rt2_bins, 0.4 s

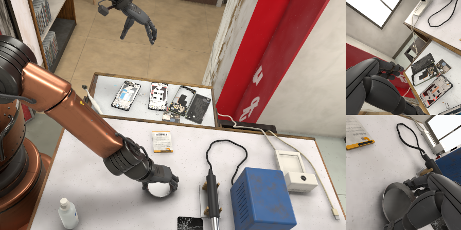R 671 -184 88, 0 0 -100, 98 21 0, 75, tips 6 1 105, 18 90 104, 3 86 107, -11 83 103. L 561 216 304, 0 0 -100, -100 0 0, 81, tips 13 10 103, 18 -89 104, 3 -89 105, -11 -90 102. Camera 607 -564 836, 11 66 -75, 99 1 15

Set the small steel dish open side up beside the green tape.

0 128 129 133 128 128 128 26 129 128 128 128 130 127 128 128 127 129 128 127 128 128 128 128 128 128 0 128 128 128 128 128 128 128 128 128 128 128 128
